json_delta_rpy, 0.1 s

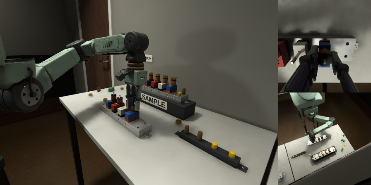R 582 -144 946, -4 0 -100, -1 -100 0, 24. Base. Camera 249 -551 1175, 63 71 -32, 75 -66 1

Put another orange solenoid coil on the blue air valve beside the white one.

{"arm": {"grip": 0.33}}
